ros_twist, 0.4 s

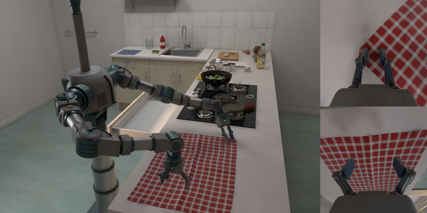R 552 -278 1011, 0 0 -100, -100 0 0, 96. L 723 300 930, 47 -45 -76, -70 -72 -1, 30. Base. Camera 823 -1125 1792, -32 85 -42, 94 34 -4

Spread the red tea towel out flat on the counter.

right_twist: {linear: {x: 0.000, y: 0.000, z: 0.000}, angular: {x: 0.00, y: 0.00, z: 0.00}}
right_gripper: {position: 0.096}
left_twist: {linear: {x: 0.001, y: -0.002, z: 0.000}, angular: {x: 0.00, y: 0.01, z: 0.00}}
left_gripper: {position: 0.020}
cmd_vel: {linear: {x: 0.000, y: 0.000}, angular: {z: 0.000}}
